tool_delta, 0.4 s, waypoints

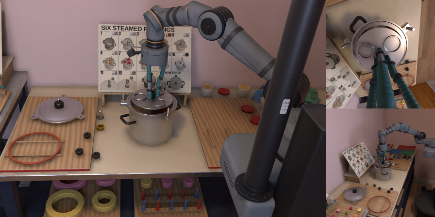R 2 673 1163, 0 100 0, 54 0 -84, 26. Base. Camera 864, 4 54 84, 100 -7 0

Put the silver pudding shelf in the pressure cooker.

R501502520500500500496 B500500500
